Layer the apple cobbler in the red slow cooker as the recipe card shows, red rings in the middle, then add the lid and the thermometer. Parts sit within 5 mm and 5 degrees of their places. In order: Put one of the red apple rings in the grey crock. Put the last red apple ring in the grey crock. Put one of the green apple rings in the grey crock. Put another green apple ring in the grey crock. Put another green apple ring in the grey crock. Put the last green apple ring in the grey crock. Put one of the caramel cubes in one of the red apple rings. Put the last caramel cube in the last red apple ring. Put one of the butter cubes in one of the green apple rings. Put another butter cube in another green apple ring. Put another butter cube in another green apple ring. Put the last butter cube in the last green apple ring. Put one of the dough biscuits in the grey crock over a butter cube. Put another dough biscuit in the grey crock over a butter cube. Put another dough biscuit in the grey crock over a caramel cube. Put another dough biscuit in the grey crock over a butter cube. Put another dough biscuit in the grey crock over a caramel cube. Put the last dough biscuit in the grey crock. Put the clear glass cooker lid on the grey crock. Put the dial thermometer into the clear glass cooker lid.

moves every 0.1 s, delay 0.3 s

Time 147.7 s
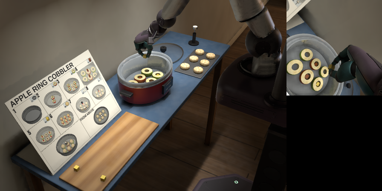C537 R500677567513597523412501547003t515535624i516560625m507545565r490543557l478541553e553554510

R501552514
R502554504
R501548501t500506499
R502539501
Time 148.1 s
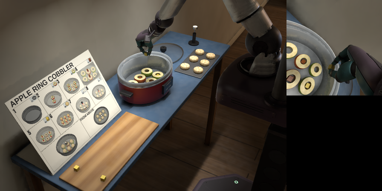C537 R501687581515597521416501555003t515535624i516560625m507545565r490543557l478541553e546563521

R501526501
R501515500
hold
hold
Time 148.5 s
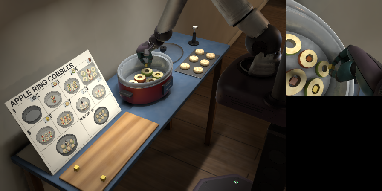C537 R501701582515597521417501556003t515534625i516560625m507545565r490543557l478541553e540572526

R501500500
hold
hold
R501500500
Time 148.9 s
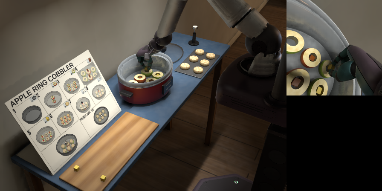C537 R501704582515597521417500556003t515534625i516560625m507545565r490543557l478541553e539573527

R501501500
R502503500
R502504500
hold
R501502500
R501501500
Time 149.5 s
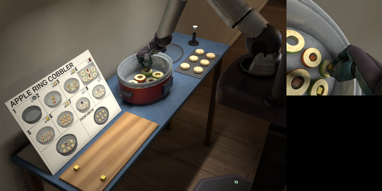C537 R501705582515597521417501556003t515534625i516560625m507545565r490543557l478541553e539574527

R500501499
R501501499
R501501499
R501502500
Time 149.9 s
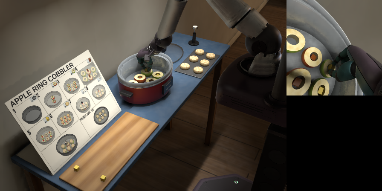C537 R501706582515597521417501556003t515534625i516560625m507545565r490543557l478541553e538575527

R502502500
R501499500
hold
hold
hold
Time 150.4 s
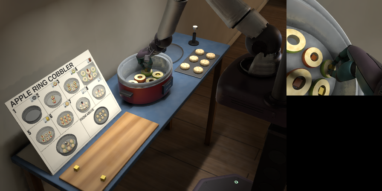C537 R501706582515597521417500556003t514534625i516560625m507545565r490543557l478541553e538575527

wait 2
Rt501504499i501496499
Rt500501500i500499500
Rt500498500i500502500
Rt500496500i499504500
Rt500492500i499507500m500500501r500499501l500500501
Rm500498504r500498504
Rt500496500i500503500m499499503r500499504l501497503
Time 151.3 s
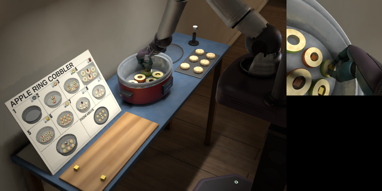C537 R501706582515597521417500556006t514532625i516562625m507545565r490543557l478541553e538575527

Rl501498504
Rm500499504r500500502
Rr500500502l500500502
Rm500499504r500500502l500500502
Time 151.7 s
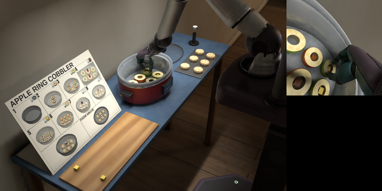C537 R501706582515597521417500556015t514526625i515567626m506544568r490541561l479539556e538575527

Rr500500502
Rm500501502r500500502l500500502
hold
Rm500501501r500499501
Rm499501501r500499501
hold
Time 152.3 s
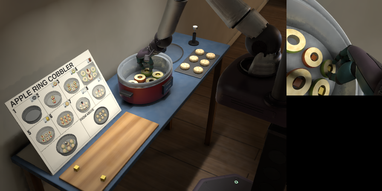C537 R501706582515597521417500556014t514526625i515567626m507543573r490540565l479539560e538575527

R501496500
R501486499
R501473497
R500461493500500501500
R499453487499499501500
R497448480498499502500
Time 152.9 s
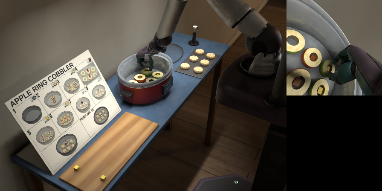C537 R501703582515597521417500556015t514526625i515567626m506543574r490540566l479539560e539572526

R495448472497498502500
R493454463496498502500
R492463456495498502500
R489473449494498503500
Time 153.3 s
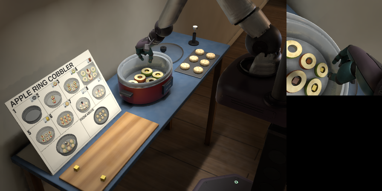C537 R500688576513597520416499555015t514526625i515568626m506543574r490540566l479539560e547561518

R488481445494498503500
R487486441494498503500
R488489439495498503500
R488490438495498503500
